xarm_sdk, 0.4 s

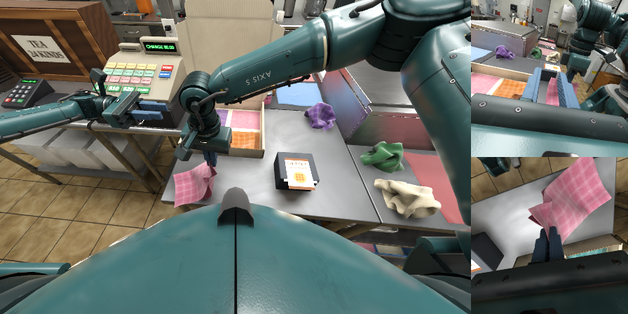R 371 68 133, 1 1 -100, 18 98 1, 3. L 467 207 234, -10 -100 0, -100 10 0, 28. Base. Head 0 52. Camera 104 0 496, 62 0 -79, 0 -100 0
right.set_servo_cartesian([371.2, 68.0, 132.8, 179.4, 0.3, 169.8])
right.set_gripper_position(22)
left.set_servo_cartesian([467.3, 207.0, 234.5, 175.4, -89.9, -90.9])
left.set_gripper_position(215)
base.move(0.0, 0.0, 0.0)
head.move(0.0, 52.0)

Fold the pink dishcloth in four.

right.set_servo_cartesian([371.2, 72.1, 143.8, 179.8, 0.2, 169.7])
right.set_gripper_position(14)
left.set_servo_cartesian([467.5, 206.9, 234.5, 179.3, -89.9, -94.8])
base.move(-0.2, 0.0, 0.0)
head.move(-0.1, 51.9)
